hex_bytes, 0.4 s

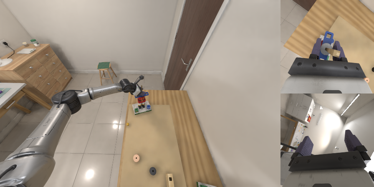R 83 -156 -465, -81 20 -56, 15 -84 -52, 94. L 15 580 487, 64 71 29, 41 0 -91, 35. Base. Head 25 51. Camera 832, 0 78 63, 100 0 0

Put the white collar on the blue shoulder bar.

8008008008008008000007827FA876800800800AD5800800800800800
